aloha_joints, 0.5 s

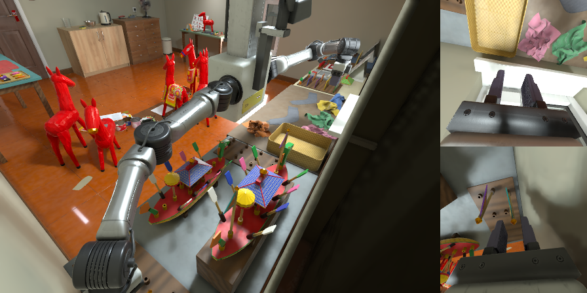R joints 79 88 -82 39 -92 83 -48, 269 -893 992, -1 -11 -99, -2 -99 11, 29. L joints 112 70 -86 123 111 -106 57, 380 331 1170, 0 0 -100, 0 100 0, 34. Torso joints 323. Base. Camera 509 -897 1552, -44 65 -62, 81 59 4
[1.961, 1.214, -1.507, 2.155, 1.932, -1.853, 1.000, 0.36, 1.375, 1.540, -1.433, 0.679, -1.606, 1.455, -0.834, 0.30, 0.323, 0.000, 0.000, 0.000]

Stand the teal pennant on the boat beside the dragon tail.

[1.961, 1.214, -1.507, 2.155, 1.932, -1.853, 1.000, 0.36, 1.329, 1.526, -1.459, 0.653, -1.551, 1.406, -0.844, 0.30, 0.323, 0.000, 0.000, 0.000]
